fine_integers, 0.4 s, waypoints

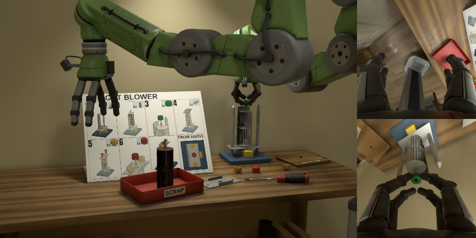R 573 -436 1080, 25 -40 -88, 84 54 0, 15, tips 18 -16 146, 18 15 146, -18 9 144, -18 -9 144. L 516 280 1113, 0 0 -100, 45 -89 0, 126, tips 18 74 147, 18 -74 147, -18 -74 147, -18 74 147. Base. Camera -372 916 1298, 68 -71 -18, -72 -69 0
57295,-43617,107958,12939,23571,-3275,1459,1834,-1551,14641,1842,1507,14590,-1842,918,14423,-1842,-873,14426,51573,28010,111305,30555,7200,-30,12610,1842,7400,14657,1842,-7407,14654,-1842,-7407,14654,-1842,7408,14653,0,0,0

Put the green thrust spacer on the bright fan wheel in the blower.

57317,-43669,107662,13140,23475,-3299,16,1834,-1065,14447,1842,905,14390,-1842,903,14388,-1842,-926,14413,51607,27999,111300,30560,7200,-34,12610,1842,7401,14657,1842,-7407,14654,-1842,-7407,14654,-1842,7408,14653,6,-1,1
